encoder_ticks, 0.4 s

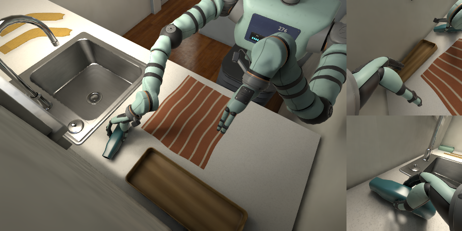R joints 84 36 -79 44 61 -69 148, 768 -281 939, 56 17 -81, 30 -95 0, 38, tips 13 15 104, 18 65 105, 3 65 105. L joints 82 20 -25 91 98 -155 114, 560 42 1134, 0 0 -100, -100 0 0, 81, tips 13 10 103, 18 -89 104, 3 -90 105. Torso joints 243. Base. Camera 875 64 1606, -41 -29 -87, -58 81 0
3002,2460,1151,2551,2746,1258,3730,38,13,15,104,18,65,105,3,65,105,2976,2277,1762,3085,3158,285,3344,81,13,10,103,18,-89,104,3,-90,105,243,0,0,2048

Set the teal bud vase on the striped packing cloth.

3037,2531,1189,2681,2788,1169,3732,23,15,38,98,17,50,102,3,57,103,2976,2279,1760,3087,3161,284,3348,81,13,10,103,18,-89,104,3,-90,105,244,0,0,2048
